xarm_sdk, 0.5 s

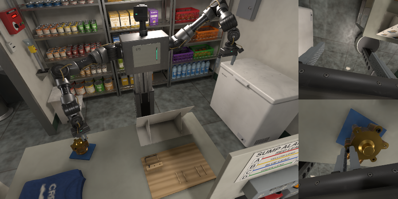R 460 -551 131, 0 0 -100, 32 -95 0, 9. L 371 518 482, 0 0 -100, 0 -100 0, 110. Base. Camera 1245 -260 1023, -76 18 -63, 26 97 -4
right.set_servo_cartesian([459.9, -551.1, 131.5, 180.0, 0.1, 18.9])
right.set_gripper_position(67)
left.set_servo_cartesian([371.2, 517.9, 481.8, 180.0, 0.0, 0.0])
left.set_gripper_position(850)
base.move(0.0, 0.0, 0.0)

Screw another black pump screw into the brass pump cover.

right.set_servo_cartesian([459.9, -550.4, 122.2, 179.9, 0.0, 18.9])
right.set_gripper_position(0)
